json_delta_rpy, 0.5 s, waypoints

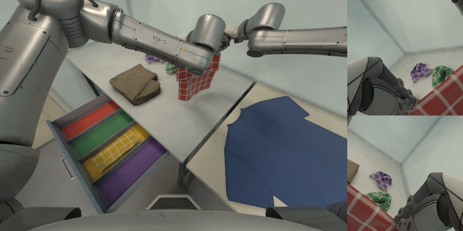R 761 -207 1075, 30 14 -95, 81 48 32, 0, tips 18 45 134, 25 52 135, 8 54 136, -11 52 131. L 680 -46 1076, 30 14 -94, -89 -33 -33, 0, tips 19 -53 132, 27 -58 137, 6 -48 133, -11 -52 132. Base. Head 0 52. Camera 132 -3 1375, 62 0 -79, 0 -100 0

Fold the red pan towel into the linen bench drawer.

{"right": {"position": {"x": -30.8, "y": 44.1, "z": 25.5}, "rotation": {"roll": 1.0, "pitch": -2.1, "yaw": -10.3}, "thumb": {"thumb_x": 2.9, "thumb_y": 29.1, "thumb_z": -14.4}, "index": {"index_x": -4.8, "index_y": -18.3, "index_z": -8.4}, "middle": {"middle_x": -1.8, "middle_y": -10.3, "middle_z": -5.8}, "ring": {"ring_x": 0.0, "ring_y": -0.2, "ring_z": -0.2}}, "left": {"position": {"x": -2.1, "y": 52.2, "z": 24.5}, "rotation": {"roll": 1.1, "pitch": -1.8, "yaw": -10.4}, "thumb": {"thumb_x": 1.9, "thumb_y": -22.4, "thumb_z": -12.0}, "index": {"index_x": -6.6, "index_y": 23.0, "index_z": -10.3}, "middle": {"middle_x": -0.3, "middle_y": 3.8, "middle_z": -2.3}}}
